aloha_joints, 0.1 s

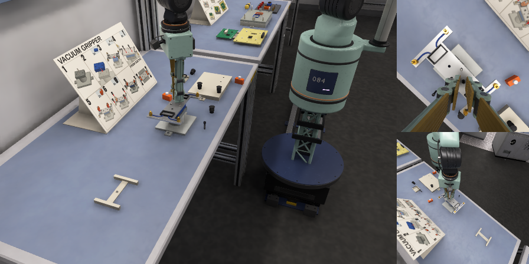R joints 35 44 92 0 44 -165, 716 -490 113, 0 0 -100, -77 -64 0, 15. Torso joints 155. Base. Camera 1628 -59 682, -75 -29 -59, -36 93 0
[0.619, 0.769, 1.608, -0.005, 0.763, -2.878, 0.09, 0.155, 0.000, 0.000, 0.000]

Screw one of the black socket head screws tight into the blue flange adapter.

[0.618, 0.775, 1.607, -0.005, 0.757, -2.923, 0.08, 0.155, 0.000, 0.000, 0.000]
